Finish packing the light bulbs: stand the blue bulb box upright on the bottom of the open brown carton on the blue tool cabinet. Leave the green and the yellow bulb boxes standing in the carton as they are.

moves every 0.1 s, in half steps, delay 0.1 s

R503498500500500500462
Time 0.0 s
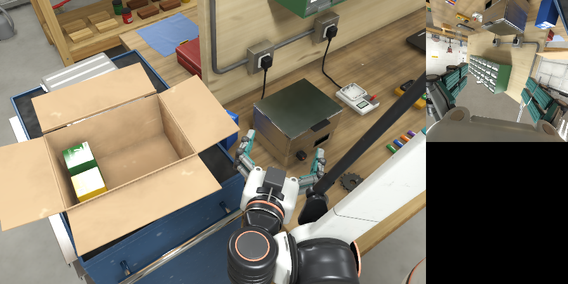C550 R532634359532515593406495533120e568533300

R503498505496500502500
R504500517491500505500
R507506532485502508500
R508510543477502512500
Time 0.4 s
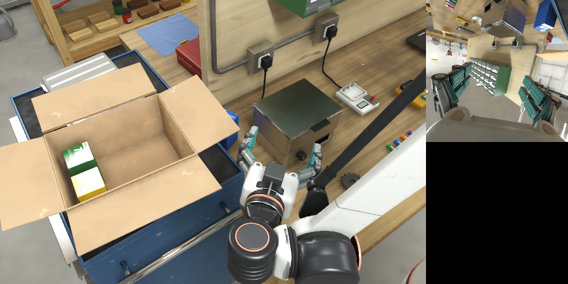C550 R532634361532520593406494534100e570532301

R506512552470502514500
R508514556469502516500
R505514559468502517500
R504514558468502517500
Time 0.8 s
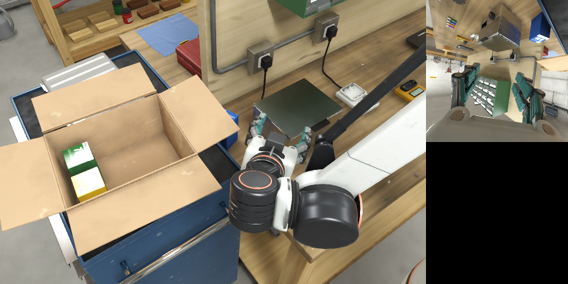C550 R533638373531543585408492538082e578525308

R502516557468502517500
R502516557468502517500
R500516557468502517500
R497518557468502517500
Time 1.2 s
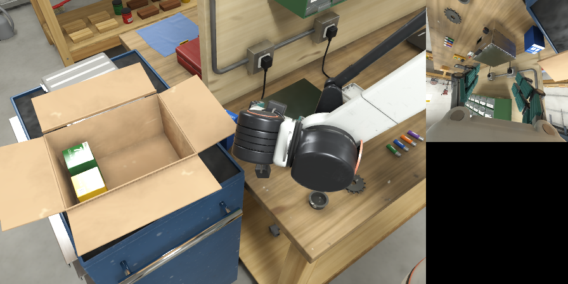C550 R533643388526568568410491543082e590519318

R495520556468502517500
R492522556468502517500
R489524554468502517500
R486526551468502517500
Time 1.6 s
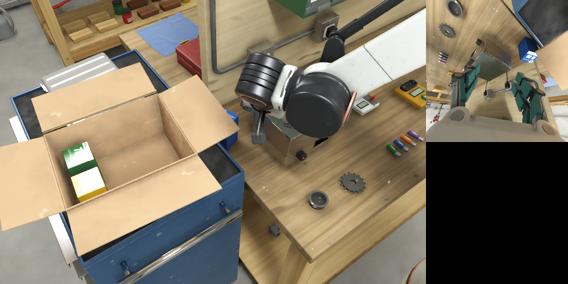C550 R531648399519584551412492547082e593519324

R483526548468502517500
R483526548468502517500
R480528549468502517500
R479528547468502517500
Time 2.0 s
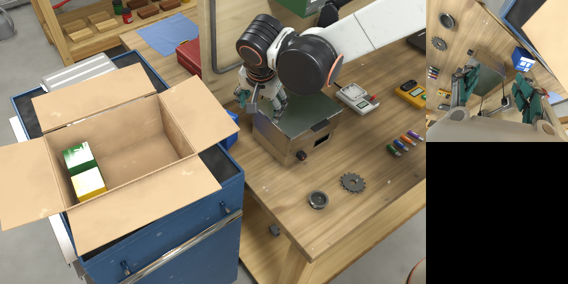C550 R526654410509596528414493551082e593523335

R477530543468502517500
R475530542468502517500
R475532542468504517500
R474532541469504516500
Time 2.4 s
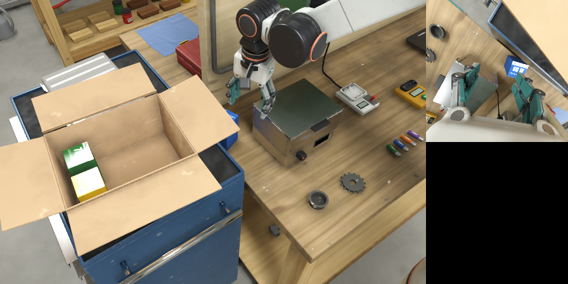C550 R520662420497600503416496554082e590531348

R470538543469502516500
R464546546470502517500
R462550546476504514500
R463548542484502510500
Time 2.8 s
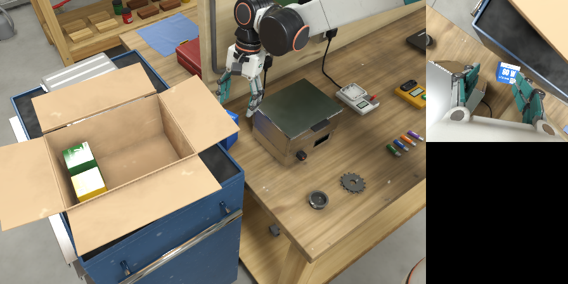C550 R512671430485597480417499556082e586546363

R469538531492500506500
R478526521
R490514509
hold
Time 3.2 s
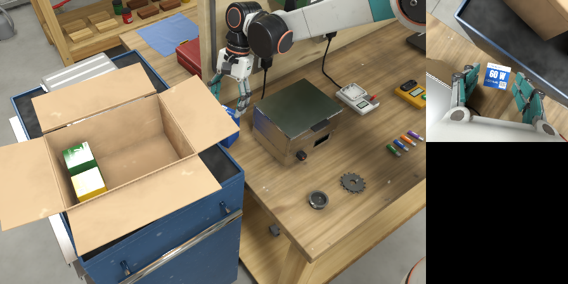C550 R506679437482595474418500557082e582561372

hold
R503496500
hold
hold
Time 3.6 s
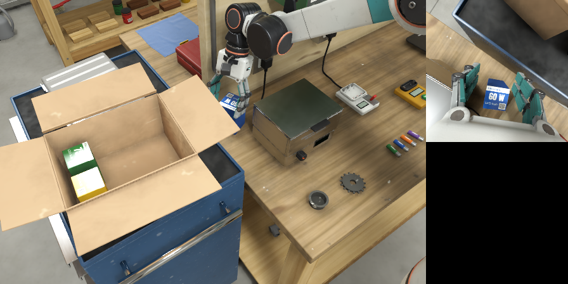C550 R506680437482595475418500557082e581562372

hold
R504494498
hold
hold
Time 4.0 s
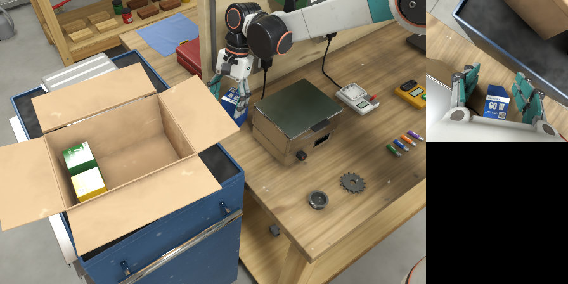C550 R506679437482595475418500557082e581561372

hold
R504496501500506500514
R506494502500514500500
R509492505499522502500
R509492508499528502500
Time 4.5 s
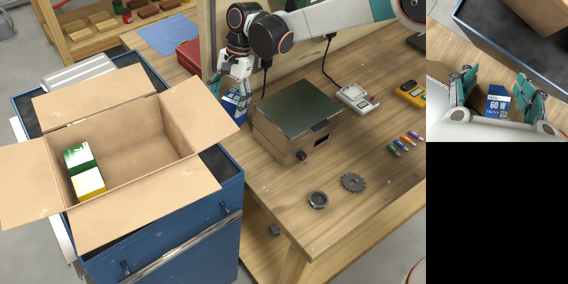C550 R506679437481595476421500561094e582560372

R511492509499534502500
R512492510500536503500
R514492509502534501500
R514492509502534501500
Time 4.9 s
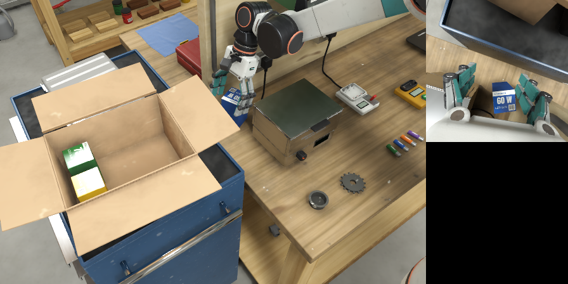C550 R508678439474595480438499579096e585557372

R511492509499536502500
R511494512499536502500
R512494510500534503500
R512494510500534503500
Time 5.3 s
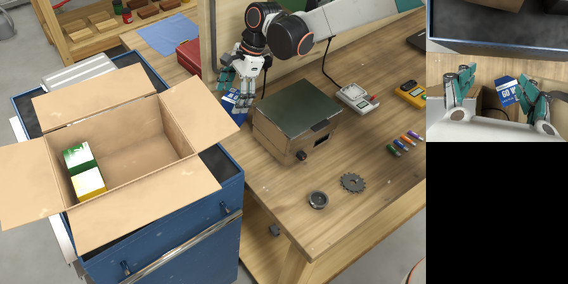C550 R510677441469594488462499592096e587553370

R512494510500536503500
R512496510500536500500
R512496510500536500500
R511498512500534503500
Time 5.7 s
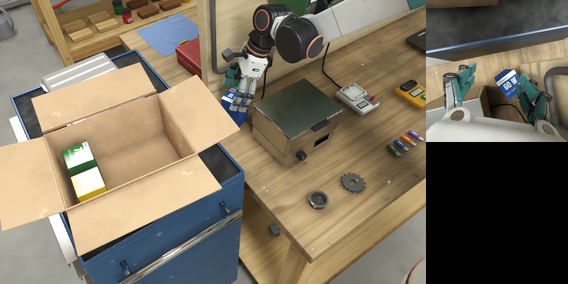C550 R513677444466594497488499599096e589550369

R512498510500534503500
R512498510499536502500
R509498510500536500500
R511498512502534501500
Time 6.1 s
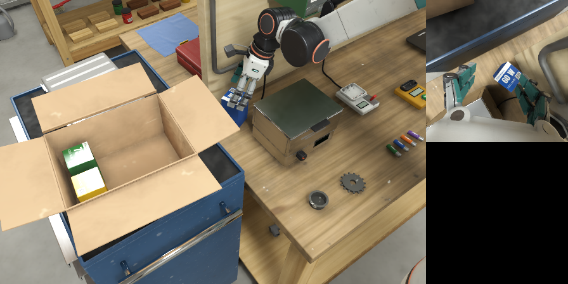C550 R515677447465593506516500599096e590548368

R511498512500534503500
R512500510500534503500
R511500512500530500500
R511500512500526500500
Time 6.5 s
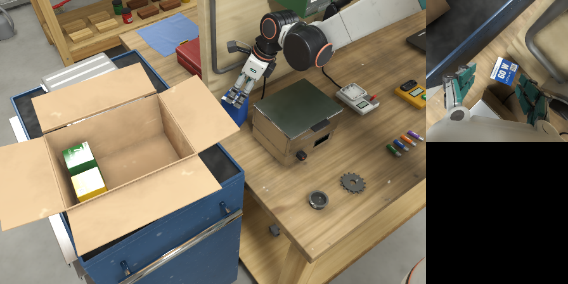C550 R517677450466593515541500591096e591546367

R513502513500518500500
R514504514500510500500
hold
R504498501
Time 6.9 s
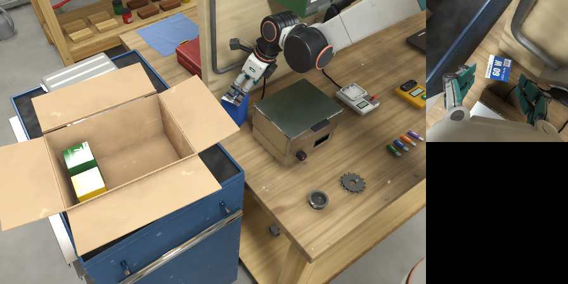C550 R519678453469593520554500584096e591547368

hold
hold
R499510502
R493526505
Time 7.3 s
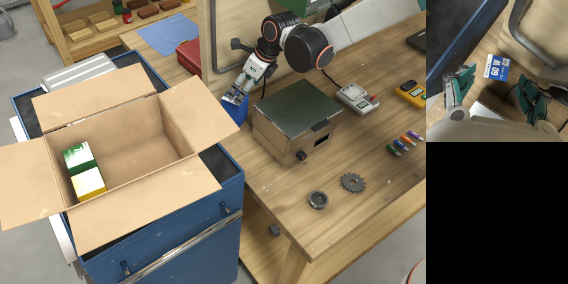C550 R519679453469593520554500584096e591547368

R487540510500498500500
R485548511
R487546510
R491538508
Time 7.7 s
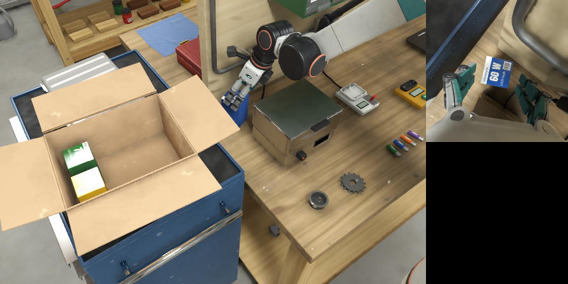C550 R516689455469593520554500584096e586557373

R493528505
R496518505
R499506502
hold
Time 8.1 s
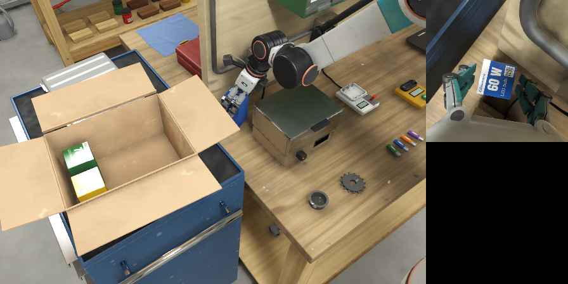C550 R514695457469593520554500584096e585561374

hold
R503496500502500501463
hold
R501498498
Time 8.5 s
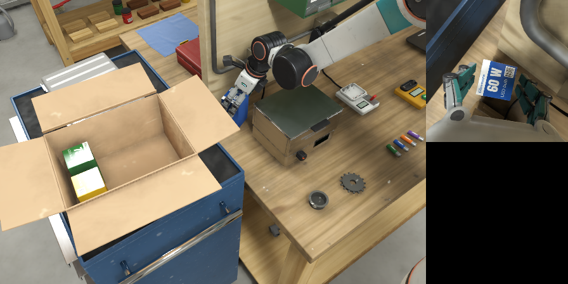C550 R514695457469593520554500584096e585561374

R501498498
hold
hold
R503490497
R504474493
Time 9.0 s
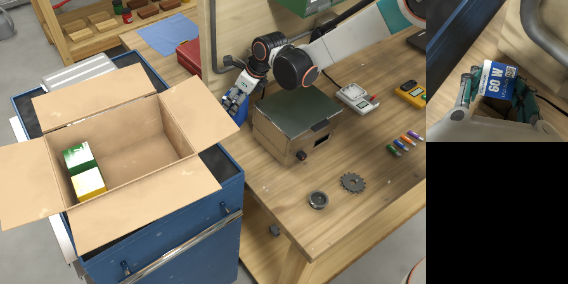C550 R514695457469593520554500584063e585561374

R503450487
R505426481
R505410478
R502400478
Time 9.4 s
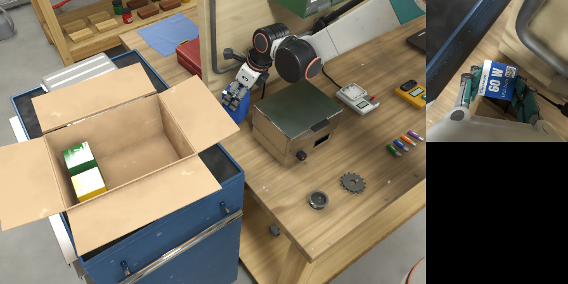C550 R515685454469593520554500584063e587553370

R501394480500502500500
R498392480500506500500
R494394479500508500500
R489394478499512502500
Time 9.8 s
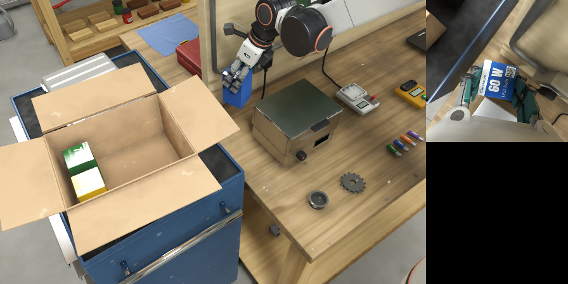C550 R515663450470593521555500583063e593538360

R485394477500514503500
R482396475502514501500
R473400470502514501500
R463406464502516501500
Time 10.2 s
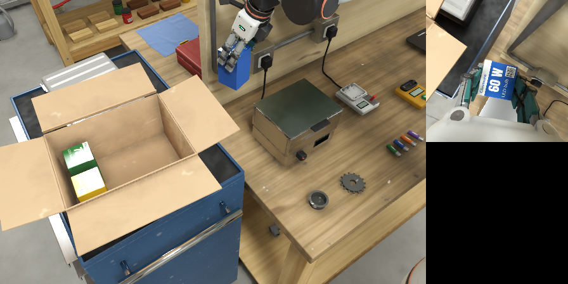C550 R511640445472593523563500578063e598527349

R450416456500516500500
R440430447500516500500
R429450441502516501500
R422468438500514503500
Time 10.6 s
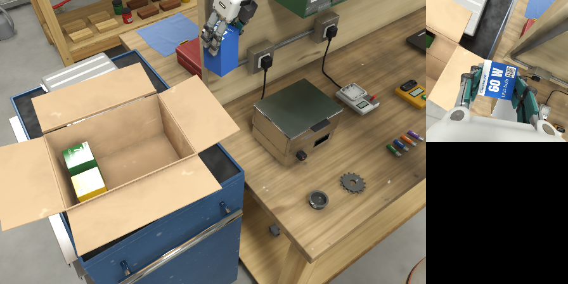C550 R501622436475593527572500569063e598523340

R417484437499514502500
R416496438500514500500
R416506438502514501500
R419512438500516503500
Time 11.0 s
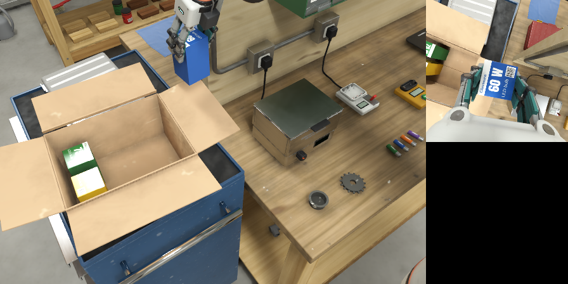C550 R480619420479593530580499559063e587526335

R419518438499514502500
R419522441499512502500
R419526444499510502500
R419528444500508500500
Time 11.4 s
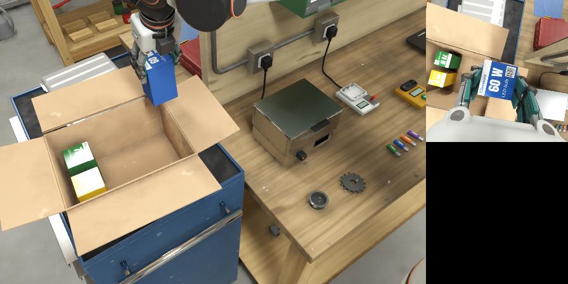C550 R463623408481593532586500551063e578532333

R425526446
R434524451500502503500
R451518462
R468510476
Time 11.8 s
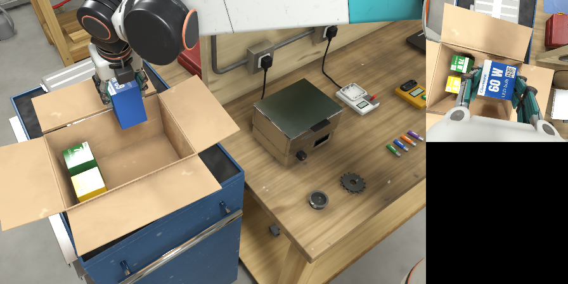C550 R446630397483593533588500547063e566542331

R483504486
R495500493
hold
R506496499500500500500
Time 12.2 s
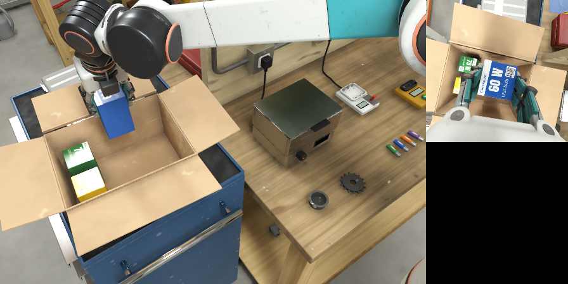C550 R441632393482593533588500547063e562545330

hold
R504506501
R506522502
R509546502
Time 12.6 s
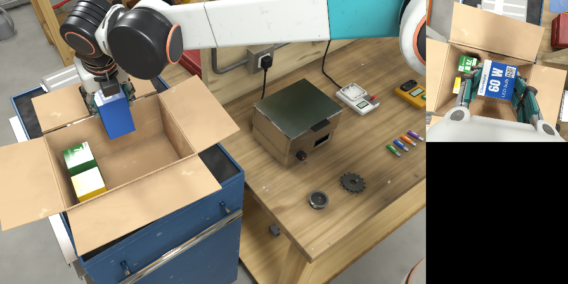C550 R441633393482593533588500547063e562546330

R510572503
R510590503
R509598502
R507594501
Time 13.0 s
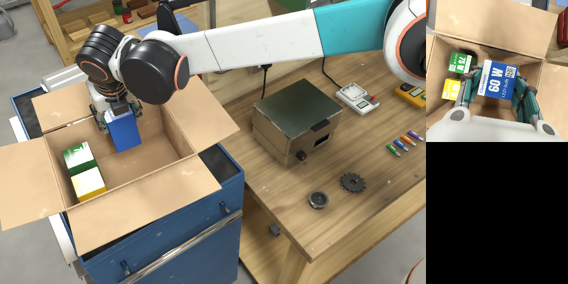C550 R442648394482593533588500547063e559550331

R506582499
R504564498
R504548498
R504532498
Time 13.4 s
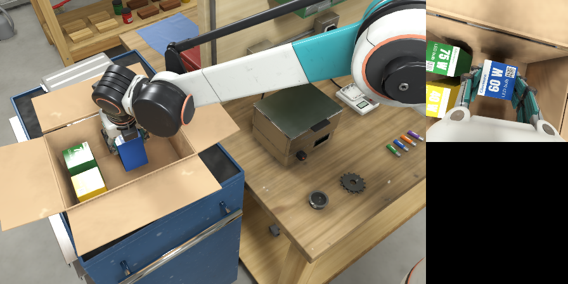C550 R443668394482593533588500547063e555558334

R504520498
R503510500
hold
R503498500500502500500
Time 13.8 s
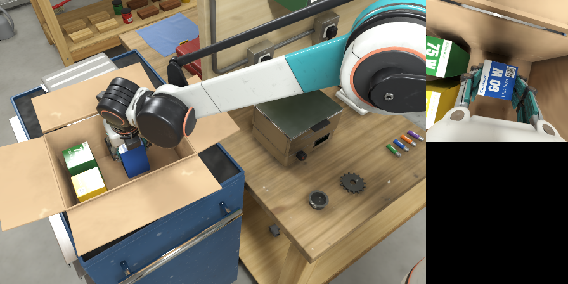C550 R443674394482593533588500547063e553562334

hold
hold
R503496500
hold
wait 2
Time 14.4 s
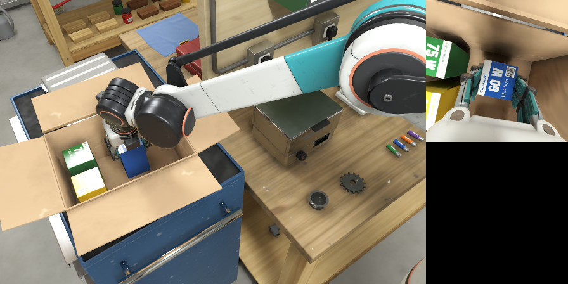C550 R443674394483593533588500547063e553562334

R503496500500500500525
hold
hold
hold
hold
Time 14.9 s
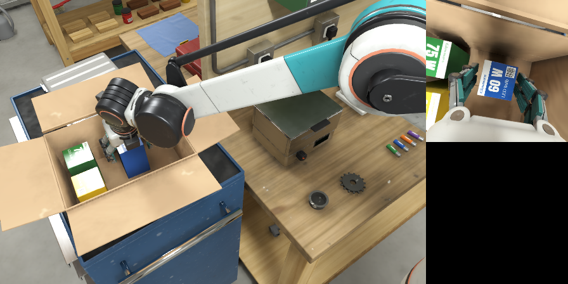C550 R443674394483593533588500547088e553562334

hold
R504492498
R504478498
R505458497
R508438494
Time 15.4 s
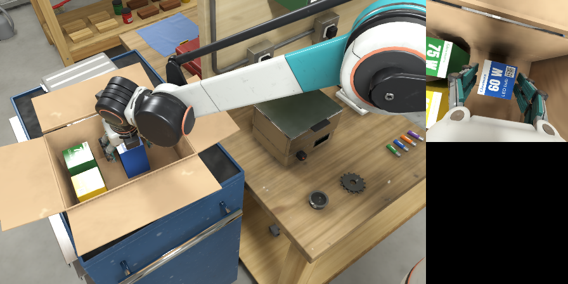C550 R443672394483593533588500547088e553561334

R509422489
R510410485
R513406482
R514408477
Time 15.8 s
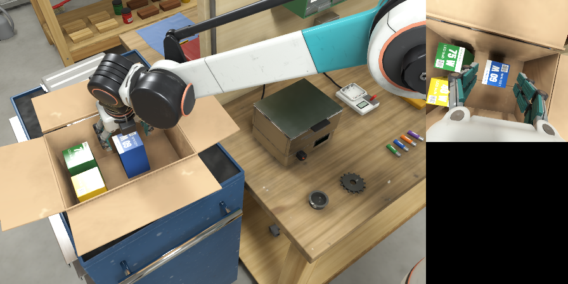C550 R444656392483593533588500547088e558551331

R516416474
R516428474
R514444477
R511462483
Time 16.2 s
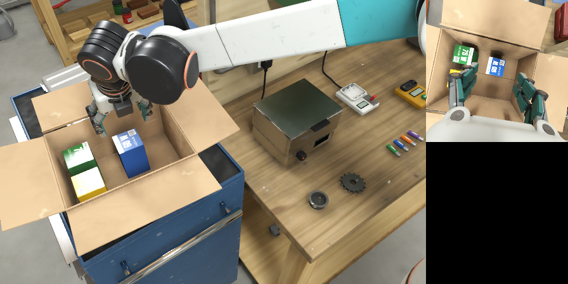C550 R447638387483593533588500547088e565541327

R508474491
hold
hold
hold
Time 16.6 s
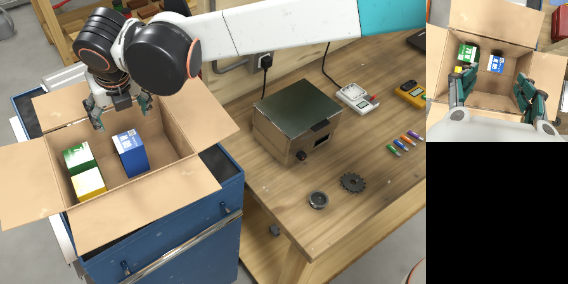C550 R448633384483593533588500547088e567538325

R504496498
hold
hold
R506496499
hold
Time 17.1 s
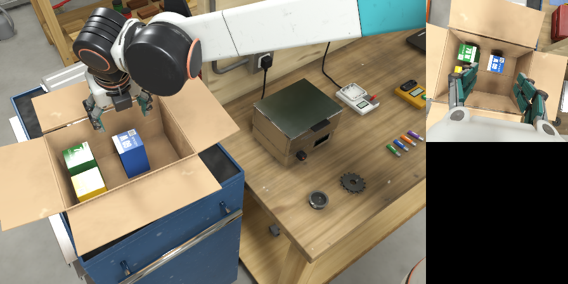C550 R448633384483593533588500547088e568538325

hold
hold
hold
hold
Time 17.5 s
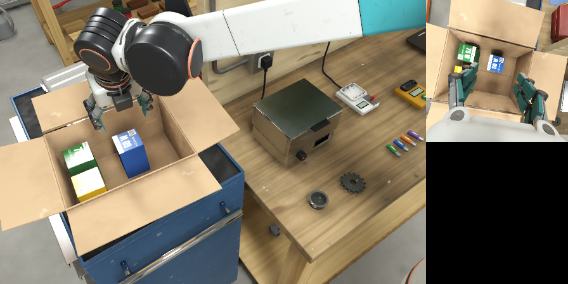C550 R448633384483593533588500547088e568538325

hold
hold
hold
hold
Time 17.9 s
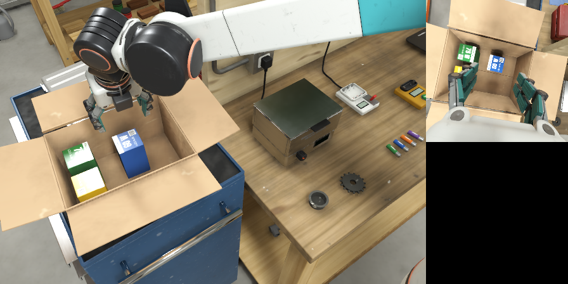C550 R448633384483593533588500547088e568538325

done
